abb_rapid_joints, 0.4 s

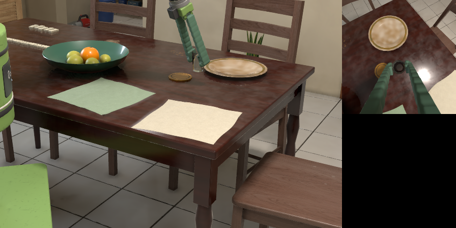R joints -19 63 70 2 24 -4, 843 276 103, 36 14 -92, 37 -93 0, 46. Torso joints 54. Camera 282 -1493 655, 24 89 -38, 97 -25 2
MoveAbsJ [-19.4,63.2,70.0,2.0,24.0,-4.2], vmax, fine, tool0;
g_MoveTo 46.5;
Set_torso [54.0];

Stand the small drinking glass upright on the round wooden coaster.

MoveAbsJ [-26.2,63.8,70.1,-4.3,23.4,7.9], vmax, fine, tool0;
g_MoveTo 36.6;
